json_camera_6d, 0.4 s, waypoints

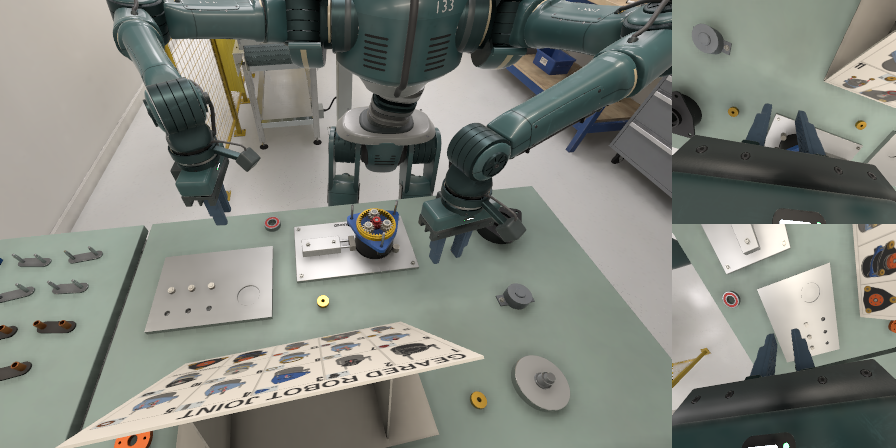R -210 -21 565, 1 66 75, 3 75 -66, 22. L 200 52 555, 5 71 70, -96 23 -17, 34. Base. Camera 605, -1 -65 -76
{"right": {"position": [-0.210, -0.021, 0.565], "rotation": [0.999, -0.033, 0.015, 0.035, 0.754, -0.656], "gripper": 0.022}, "left": {"position": [0.200, 0.052, 0.555], "rotation": [0.286, 0.663, -0.692, -0.957, 0.234, -0.172], "gripper": 0.034}, "base": [0.000, 0.000, 0.000]}

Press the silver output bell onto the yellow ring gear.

{"right": {"position": [-0.210, -0.021, 0.565], "rotation": [0.999, -0.033, 0.016, 0.035, 0.754, -0.655], "gripper": 0.022}, "left": {"position": [0.296, 0.145, 0.500], "rotation": [0.305, 0.592, -0.746, -0.950, 0.247, -0.192], "gripper": 0.034}, "base": [0.000, 0.000, 0.000]}
